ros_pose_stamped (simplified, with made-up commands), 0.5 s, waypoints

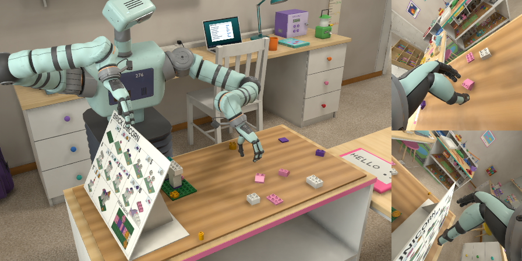R 515 -152 331, 3 0 -100, 100 0 3, 81, tips 13 -10 103, 18 89 104, 3 89 105. L 565 256 100, 2 0 -100, -92 -40 -2, 41, tips 13 -12 104, 20 -66 105, 6 -66 105. Base. Camera 1528 -441 797, -80 41 -45, 47 88 -4
right_pose: {position: {x: 0.5155, y: -0.1522, z: 0.3313}, orientation: {x: 0.708, y: 0.706, z: 0.011, w: 0.009}}
right_gripper: {position: 0.0806}
right_thumb: {thumb_x: 0.0126, thumb_y: -0.0103, thumb_z: 0.1033}
right_index: {index_x: 0.0178, index_y: 0.0890, index_z: 0.1043}
right_middle: {middle_x: 0.0034, middle_y: 0.0895, middle_z: 0.1053}
left_pose: {position: {x: 0.5646, y: 0.2558, z: 0.0998}, orientation: {x: -0.836, y: 0.549, z: -0.006, w: 0.006}}
left_gripper: {position: 0.0412}
left_thumb: {thumb_x: 0.0127, thumb_y: -0.0125, thumb_z: 0.1043}
left_index: {index_x: 0.0197, index_y: -0.0663, index_z: 0.1055}
left_middle: {middle_x: 0.0055, middle_y: -0.0662, middle_z: 0.1051}
base: {forward: 0.0000, left: 0.0000, turn_left: 0.000}

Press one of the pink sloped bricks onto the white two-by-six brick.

right_pose: {position: {x: 0.5154, y: -0.1524, z: 0.3313}, orientation: {x: 0.708, y: 0.706, z: 0.011, w: 0.009}}
right_thumb: {thumb_x: 0.0126, thumb_y: -0.0102, thumb_z: 0.1033}
left_pose: {position: {x: 0.5982, y: 0.2801, z: 0.0659}, orientation: {x: -0.929, y: 0.371, z: -0.004, w: 0.010}}
left_gripper: {position: 0.0410}
left_thumb: {thumb_x: 0.0122, thumb_y: -0.0127, thumb_z: 0.1042}
left_index: {index_x: 0.0197, index_y: -0.0664, index_z: 0.1055}
left_middle: {middle_x: 0.0055, middle_y: -0.0663, middle_z: 0.1051}
